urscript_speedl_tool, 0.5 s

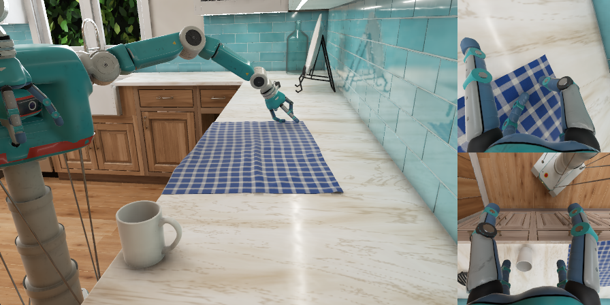R -402 168 601, 0 100 0, 81 0 58, 126, tips 0 -73 123, 72 0 123, 0 72 123, -72 0 123. L 229 367 1350, 57 79 22, 76 -61 24, 27, tips 0 20 124, 93 0 111, 0 -20 123, -95 0 110. Camera 401, -1 36 93, 100 3 0

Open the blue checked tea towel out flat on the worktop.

speedl(in_tool([0.000, 0.000, 0.000, 0.00, 0.00, 0.00]), a=5) # right
rq_move(0) # right
set_thumb([0.000, 0.000, 0.000]) # right
set_index([0.000, 0.000, 0.000]) # right
set_middle([0.000, 0.000, 0.000]) # right
set_ring([0.000, 0.000, 0.000]) # right
speedl(in_tool([-0.001, -0.015, 0.019, 0.00, 0.00, 0.00]), a=5) # left
rq_move(200) # left
set_thumb([0.000, 0.000, 0.000]) # left
set_index([0.000, 0.000, 0.000]) # left
set_middle([0.000, 0.000, 0.000]) # left
set_ring([0.000, 0.000, 0.000]) # left
